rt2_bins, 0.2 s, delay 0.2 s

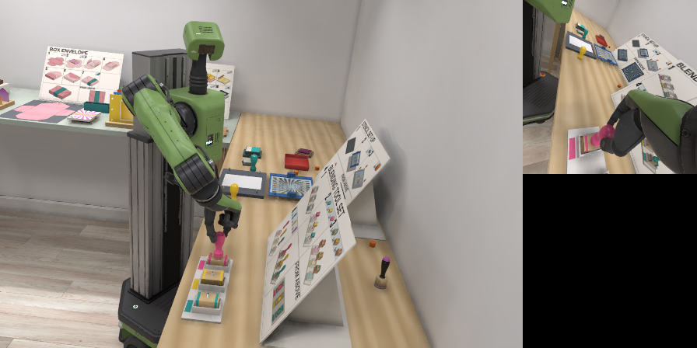R 493 -400 100, 2 0 -100, 9 100 0, 13, tips 15 27 124, 15 65 125, 6 45 62, -11 43 56. Base. Camera 1075 -1162 675, -49 78 -39, 82 56 10

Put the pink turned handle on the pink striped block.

0 128 128 128 128 130 124 207 128 125 128 128 130 128 128 128 128 128 128 128 128 128 128
